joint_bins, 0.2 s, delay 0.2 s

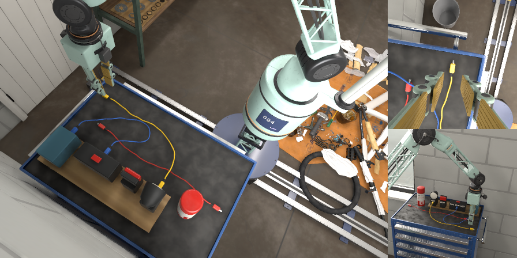R joints 53 35 100 0 45 35, 494 -618 1052, 0 1 -100, -100 -2 0, 38. Torso joints 155. Camera 832 -154 1825, -42 -12 -90, -49 86 12

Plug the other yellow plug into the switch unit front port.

128 133 131 129 120 127 35 128
